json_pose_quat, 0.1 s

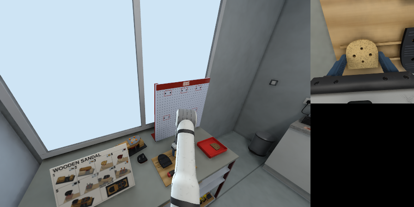R 524 -346 30, 0 0 -100, -5 100 -1, 75. Base. Camera 7 112 843, 82 -38 -43, -42 -91 0
{"arm": {"position": [0.524, -0.346, 0.030], "rotation": [0.001, -0.024, 1.000, -0.002], "gripper": 0.075}, "base": [0.000, 0.000, 0.000]}

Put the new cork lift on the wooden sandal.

{"arm": {"position": [0.524, -0.346, 0.033], "rotation": [0.002, -0.024, 1.000, -0.003], "gripper": 0.065}}
